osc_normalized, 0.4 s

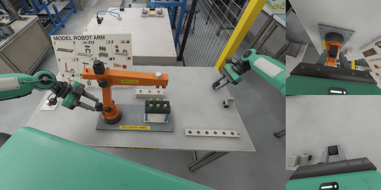R 754 -234 41, -21 45 -87, 91 41 0, 28. L 390 335 113, 19 -68 -71, 96 27 0, 40. Base. Head 17 52. Camera 128 23 624, 59 18 -79, 29 -96 0

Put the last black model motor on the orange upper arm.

[-0.235, 0.371, 0.380, -0.017, -0.006, -0.010, 0.98, -0.119, 0.303, 0.231, 0.310, 0.076, 0.002, 0.27, 0.000, 0.000, 0.000, 0.000, 0.000]
